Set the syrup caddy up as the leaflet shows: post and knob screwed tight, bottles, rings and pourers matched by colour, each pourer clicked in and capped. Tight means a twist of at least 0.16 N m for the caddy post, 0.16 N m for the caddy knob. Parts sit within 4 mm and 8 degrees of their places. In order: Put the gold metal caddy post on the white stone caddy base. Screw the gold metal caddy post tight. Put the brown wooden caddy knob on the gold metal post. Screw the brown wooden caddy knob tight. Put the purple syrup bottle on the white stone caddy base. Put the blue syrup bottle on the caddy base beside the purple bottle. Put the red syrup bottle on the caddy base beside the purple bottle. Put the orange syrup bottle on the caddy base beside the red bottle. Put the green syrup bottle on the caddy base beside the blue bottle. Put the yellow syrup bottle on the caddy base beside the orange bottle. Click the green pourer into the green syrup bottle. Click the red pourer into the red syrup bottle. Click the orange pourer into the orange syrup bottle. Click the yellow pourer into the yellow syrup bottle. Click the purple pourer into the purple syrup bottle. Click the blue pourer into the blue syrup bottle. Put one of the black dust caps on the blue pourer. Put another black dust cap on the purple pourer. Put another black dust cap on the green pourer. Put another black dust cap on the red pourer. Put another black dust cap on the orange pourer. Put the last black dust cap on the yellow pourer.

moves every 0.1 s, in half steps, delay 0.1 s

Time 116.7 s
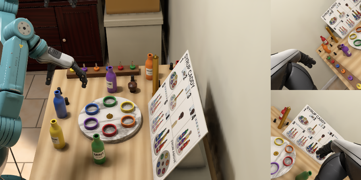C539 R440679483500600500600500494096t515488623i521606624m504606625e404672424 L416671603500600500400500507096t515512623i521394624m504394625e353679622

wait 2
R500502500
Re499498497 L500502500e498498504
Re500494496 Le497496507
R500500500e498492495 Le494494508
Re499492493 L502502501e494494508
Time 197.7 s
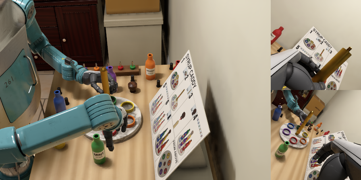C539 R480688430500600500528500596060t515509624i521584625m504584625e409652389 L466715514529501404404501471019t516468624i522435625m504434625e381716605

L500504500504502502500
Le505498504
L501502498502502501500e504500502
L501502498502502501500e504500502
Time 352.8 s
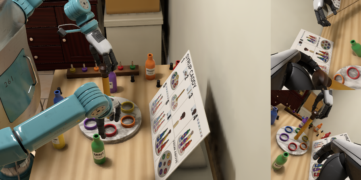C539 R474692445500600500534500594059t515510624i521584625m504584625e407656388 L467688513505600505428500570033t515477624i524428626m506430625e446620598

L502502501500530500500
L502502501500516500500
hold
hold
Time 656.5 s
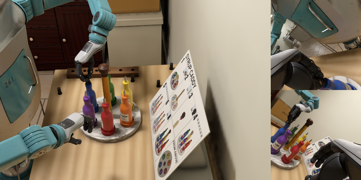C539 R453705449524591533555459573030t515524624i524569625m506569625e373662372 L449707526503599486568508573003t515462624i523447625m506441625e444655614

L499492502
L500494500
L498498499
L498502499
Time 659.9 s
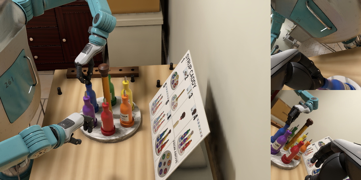C539 R453705449524591533555459573030t515524624i524569625m506569625e373662372 L449709526503599486568508573000t515459623i521454621m505439625e444657614

Li502476503m502486499
Lt500510501i501481502m502491499
Li501494501m501500500
Lt500497501m500501501
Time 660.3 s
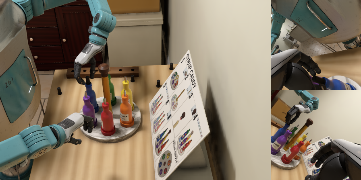C539 R453705449524591533555459573030t515524624i524569625m506569625e373662372 L449709526503599486568508573032t515475624i523430624m506425624e444657614

L501500498i501503501m500507501
L504500495t500495500i500504500m500504500
L504500495t500495500i500505500m500505500
Lt500495500i500506500m500505500
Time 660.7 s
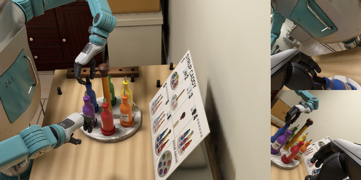C539 R453705449524591533555459573030t515524624i524569625m506569625e373662372 L449709525503599486568508573027t515472625i524430626m506430625e444657614

Lm500505500
Lt500496500i500505500m500505500
Lt500495500i500506500m500505500
Lm500505500
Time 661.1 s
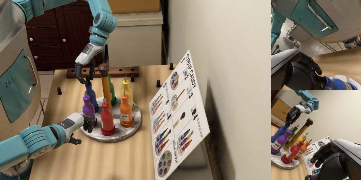C539 R453705449524591533555459573030t515524624i524569625m506569625e373662372 L449709525503599486568508573016t515467625i524437626m506436625e444657613

Lt500495500i500506500m500505500
Lt500500499m500505500
Li500501500m500505500
Lt500496499i499502499m500501499
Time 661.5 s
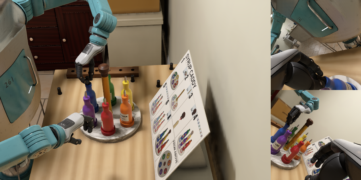C539 R453705449524591533555459573030t515524624i524569625m506569625e373662372 L449709525503599486568508573008t515464625i524442626m506441626e444657613

Lt501490498i499504499m500501499
Lt501487497i499505498m500502498
Lt501489497
Lt501491497i499506498m500504498
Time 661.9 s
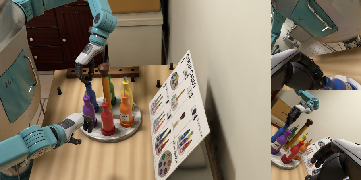C539 R453705449524591533555459573030t515524624i524569625m506569625e373662372 L449709525503599486568508573006t515463624i524442626m507442625e444657613

hold
hold
L500498500
L500496500
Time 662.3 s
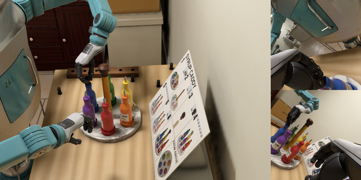C539 R453705449524591533555459573030t515524624i524569625m506569625e373662372 L449709525503599486568508573005t514462624i525443626m507442625e444657613

L500494500
L500494500
hold
hold
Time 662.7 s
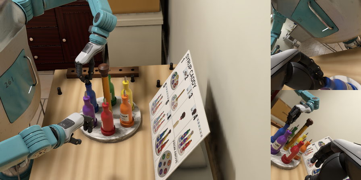C539 R453705449524591533555459573030t515524624i524569625m506569625e373662372 L449708525503599486568508573005t514462624i525443626m507442625e444656613

hold
L500498500t503491497
L500496500
L498490499e500488500
L498488499
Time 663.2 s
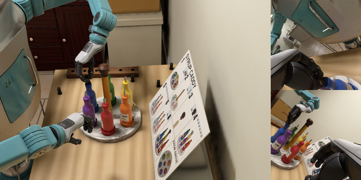C539 R453705449524591533555459573030t515524624i524569625m506569625e373662372 L449707525503599486568508573005t515462624i525443626m507442625e444656613

L500486500
L500484500
L500482500
L500484500
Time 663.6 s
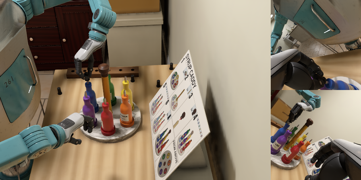C539 R453705449524591533556459573030t515524624i524569625m506569625e373662372 L449704525503599486568508573005t515462624i525443626m507442625e444654613

L500486500
L500486500
L500488500
L499492502
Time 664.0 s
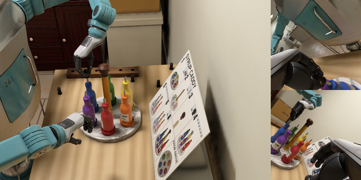C539 R453705449524591533555459573030t515524624i524569625m506569625e373662372 L449701525503599486568508573005t515462624i525443626m507442625e444653614

hold
hold
hold
L501500498499500502500
hold
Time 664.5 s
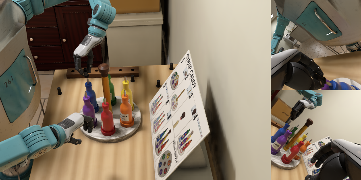C539 R453705449524591533555459573030t515524624i524569625m506569625e373662372 L449700525503599486568509573005t515462624i525443626m507442625e444653614

L503502499499500502500
L504504500497500503500
L502504501496500505500
L501502503
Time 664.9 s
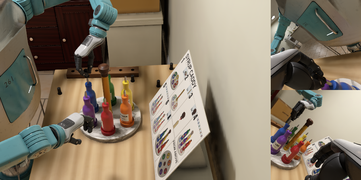C539 R453705449524591533555459573030t515524624i524569625m506569625e373662372 L450701525501599484568511573005t515462624i525443626m507442625e444653614

L502502501498500504500
L502504501498500504500
L502504501497500503500
L502504501496500505500
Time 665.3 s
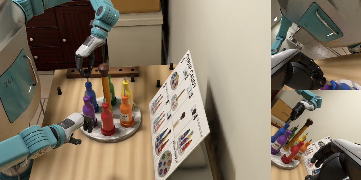C539 R453705449524591533555459573030t515524624i524569625m506569625e373662372 L450701525498598482567514572005t515462624i525443626m507442625e444654614

L502504501
L502504501498500504500
L502502501498500504500
L500500500
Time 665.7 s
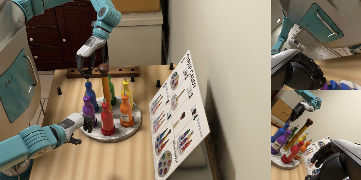C539 R453705449524591533555459573030t515524624i524569625m506569625e373662372 L450702525496598480567518572005t515462624i525443626m507442625e444655614

hold
hold
L501502498i498507497m499504498
L500504500t502490497m499505498
L500506500
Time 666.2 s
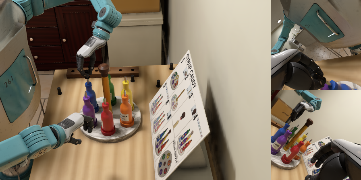C539 R453705449524591533555459573030t515524624i524569625m506569625e373662372 L450702525495598480567518572005t515462624i524443625m506442625e444656614

L500506500
L500508500
L500510500
L500510500
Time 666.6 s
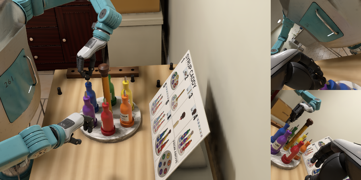C539 R453705449524591533555459573030t515524624i524569625m506569625e373662372 L450704525495598480567518572005t515463624i524443625m506443625e444656614

L500512500
L500512500
L500514500
L500514500
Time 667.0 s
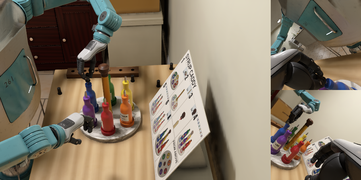C539 R453705449524591533555459573030t515524624i524569625m506569625e373662372 L450706525495598480567518572005t515463624i524443625m506443625e444657614

L498514499
L498512499
L500512500
L501510498
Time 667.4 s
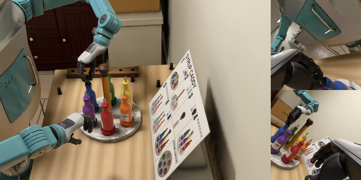C539 R453705449524591533555459573030t515524624i524569625m506569625e373662372 L450709525495598480567518572005t515463624i524443625m506443625e444659614

L501508498
Lt502488497i498507498
L500506500t502487496i498508498
Lt502486495i498509497m500505497
Lm500506497
hold
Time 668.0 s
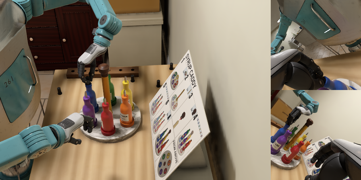C539 R453705449524591533555459573030t515524624i524569625m506569625e373662372 L450710525495598480567518572004t515462624i525443626m506442625e444659614

L500504500
L500500500
L500498500t501493498i499505498m500503499
L498498499t500499500i500500501m500501500
Lt500501500i500499500m500499500
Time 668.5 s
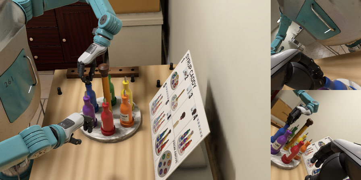C539 R453705449524591533555459573030t515524624i524569625m506569625e373662372 L450709525495598480567518572005t515462624i525443626m506442625e444659614

Lt500501500i500498500m500498500
Lt500502499i500498499m500498499
Lt500502500i500497500m500497500
Lt500510500i499491500m500491500
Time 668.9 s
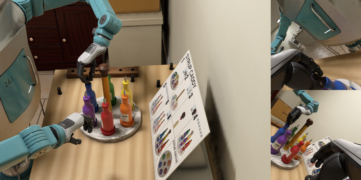C539 R453705449524591533555459573030t515524624i524569625m506569625e373662372 L450709525495598480567518572009t515464624i525440626m506440625e444659614

Lt500515500i499487500m500486501
Lt500514500i499488499m500488500
Li500493500
Li500497500m500498500
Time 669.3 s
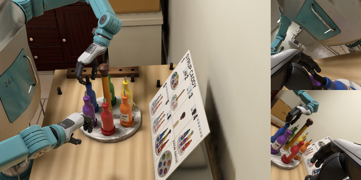C539 R453705449524591533555459573030t515524624i524569625m506569625e373662372 L450709525495598480567518572038t515479624i524427625m506426625e444659614

hold
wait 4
L500494500
L500486500e501488503
L500472500
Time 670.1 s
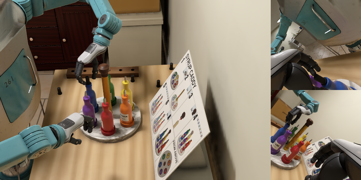C539 R453705449524591533555459573030t515524624i524569625m506569625e373662372 L449708525495598480567518572040t515481624i524426626m506426625e444659614

L499462502
L491456509503502499500
L479460521506506496500
L460482539511510494500
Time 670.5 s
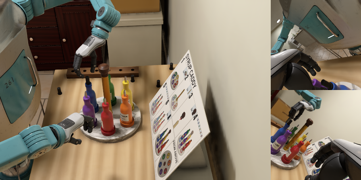C539 R453705449524591533555459573030t515524624i524569625m506569625e373662372 L448701526496598481568517572040t515481624i524426626m506426625e443655615

L445508556519512493500
L437530561518514495500
L436546557513514495500e461504533
L445564547508514497500
